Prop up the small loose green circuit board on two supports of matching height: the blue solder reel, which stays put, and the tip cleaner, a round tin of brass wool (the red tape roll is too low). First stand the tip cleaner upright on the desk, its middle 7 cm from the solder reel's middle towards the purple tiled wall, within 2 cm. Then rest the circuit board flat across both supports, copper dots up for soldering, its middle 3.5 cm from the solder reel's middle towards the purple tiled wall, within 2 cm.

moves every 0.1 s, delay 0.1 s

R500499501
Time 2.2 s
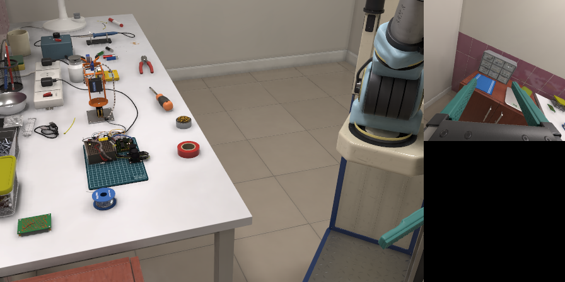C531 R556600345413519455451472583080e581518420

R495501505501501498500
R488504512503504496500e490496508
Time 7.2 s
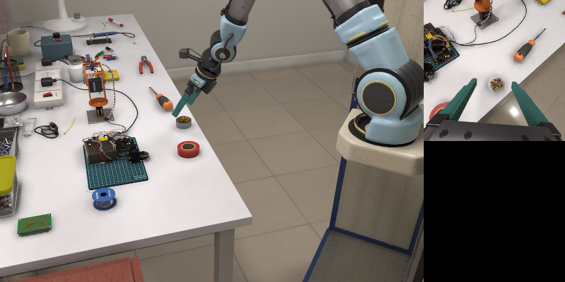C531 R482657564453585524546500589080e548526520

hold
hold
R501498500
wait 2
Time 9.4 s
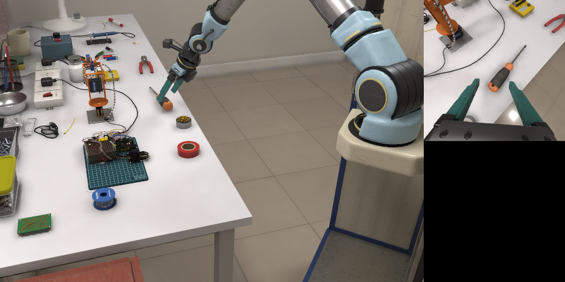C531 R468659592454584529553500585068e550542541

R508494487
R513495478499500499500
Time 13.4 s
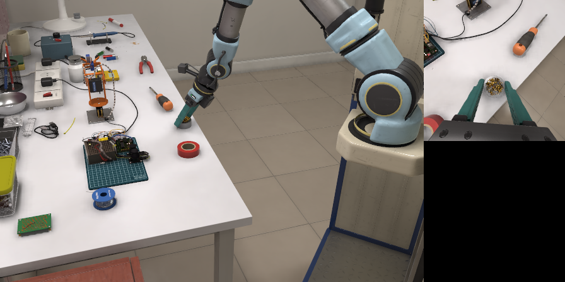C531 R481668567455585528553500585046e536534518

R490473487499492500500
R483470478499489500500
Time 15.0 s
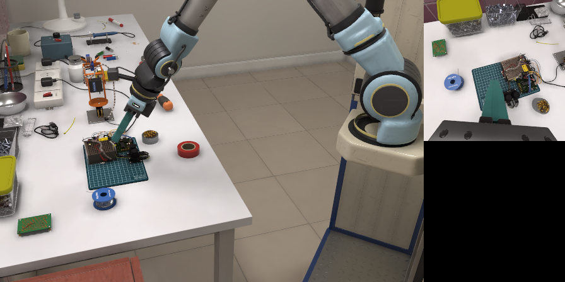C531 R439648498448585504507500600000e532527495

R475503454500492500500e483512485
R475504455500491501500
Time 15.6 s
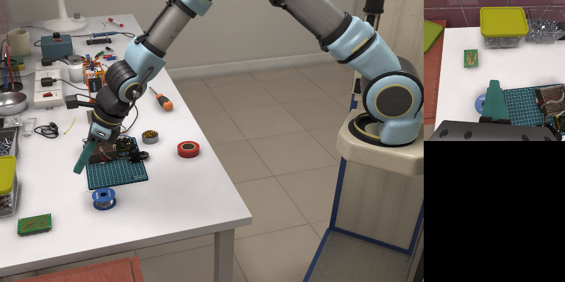C531 R423653472448585494488500599000e522536489

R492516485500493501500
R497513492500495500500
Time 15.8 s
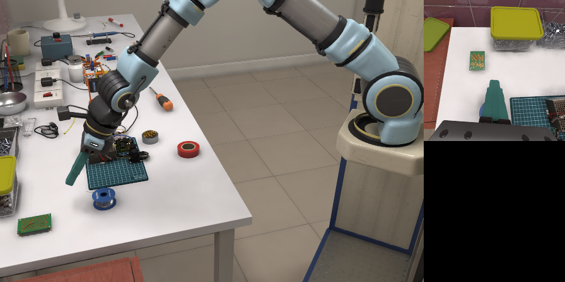C531 R420657467448585490482500598000e518541490

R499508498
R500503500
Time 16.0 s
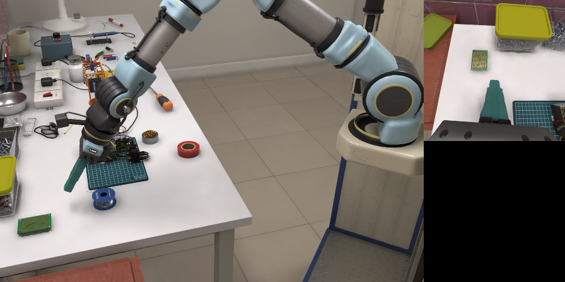C531 R420660466449585489479500598000e515545491

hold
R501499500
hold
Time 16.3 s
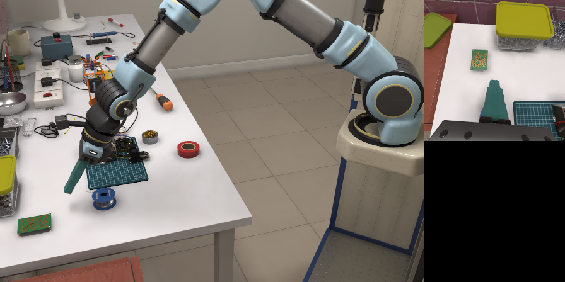C531 R419660466449585489479500598000e515545491

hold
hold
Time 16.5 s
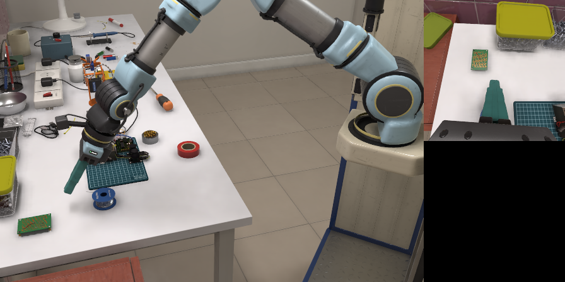C531 R420660466449585489479500598000e515545491

hold
R502492505500500501540
R505485511500500501540
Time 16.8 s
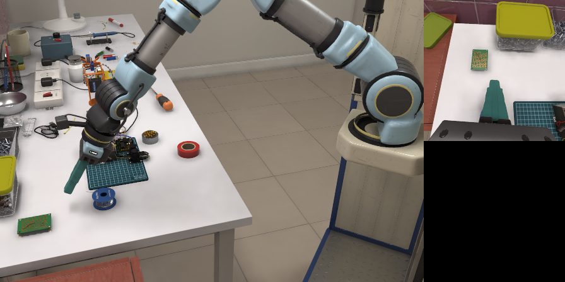C531 R420660466449585489479500598000e515545491

R511483523500500500540
R516486534500500500540
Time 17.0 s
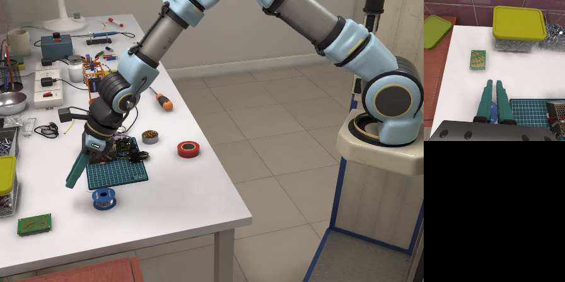C531 R422656471448585489479500598017e519541495

R518488541500500500540
R520491544500500500540
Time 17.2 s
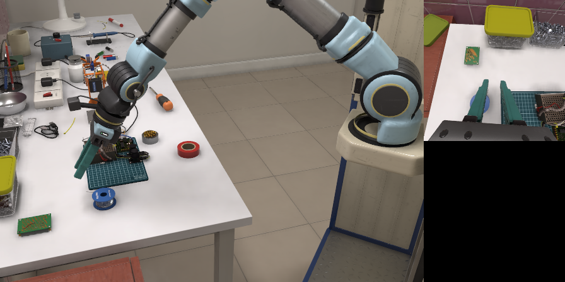C531 R426653480448585489479500598035e523538502

R521492546499500500532
R521494546
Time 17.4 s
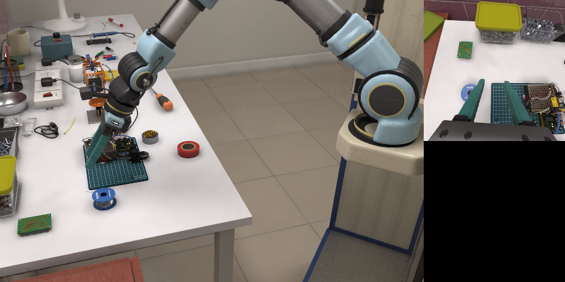C531 R430652487448585489480500598049e526537506

R521496546500500500500
R521497546e524500535
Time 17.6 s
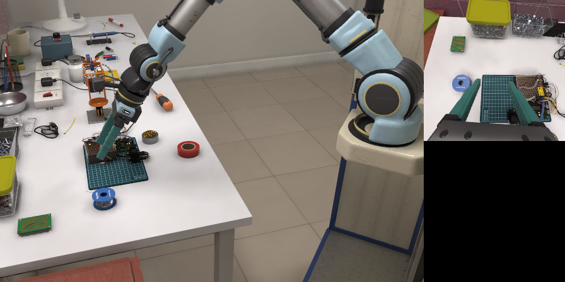C531 R435651497448585489480500598067e531537515

R521497547
R521499546
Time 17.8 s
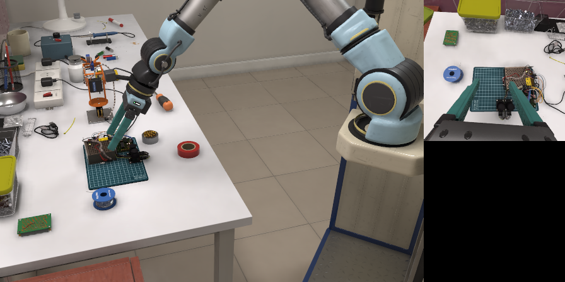C531 R439650507448585489480500598067e537536523

R520500547
R519502546
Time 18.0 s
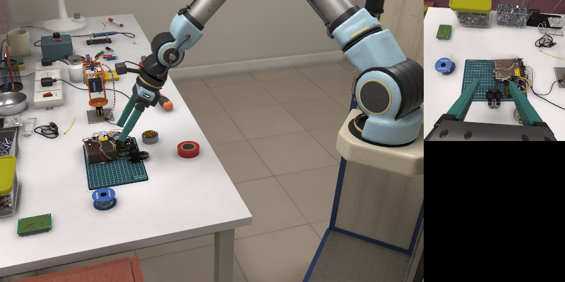C531 R445650520448585489480500598067e546539535

R518504543e524509527
R517505538e514499510
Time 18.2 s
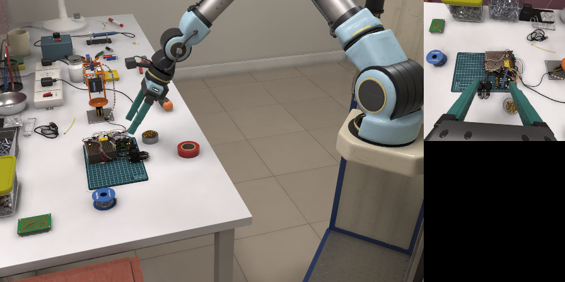C531 R450651530448585489480500598067e552541542

R516508533e506496501
R514512528e502499501
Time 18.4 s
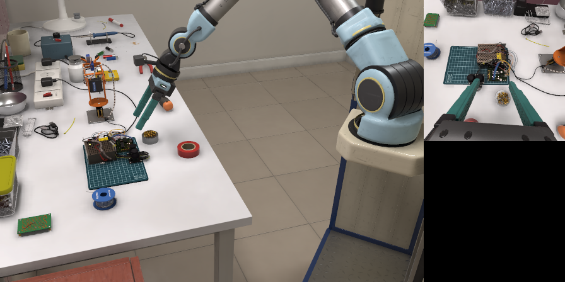C531 R453652535448585489480500598067e553540542

R510514520e500504503
R505513511
